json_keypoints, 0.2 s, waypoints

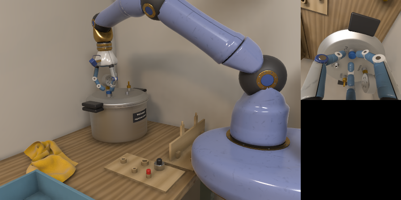R 612 -170 231, -1 -6 -100, 86 -51 2, 30, tips 0 -23 146, 20 11 146, -20 12 146. Base. Camera 127 661 413, 33 -91 -25, -94 -34 -3
{"arm": {"points": [612.3, -163.1, 350.3, 590.1, -157.3, 229.9, 633.0, -182.7, 231.1], "thumb": [0.0, -23.1, 146.4], "index": [19.9, 11.3, 145.9], "middle": [-19.7, 11.7, 146.2]}, "base": [0.0, 0.0, 0.000]}

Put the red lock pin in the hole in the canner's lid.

{"arm": {"points": [575.5, -126.3, 362.1, 553.9, -120.1, 241.6, 597.4, -144.9, 242.9], "thumb": [0.0, -23.4, 146.4], "index": [20.1, 11.3, 145.9], "middle": [-19.8, 11.6, 146.2]}, "base": [0.0, -0.1, 0.000]}
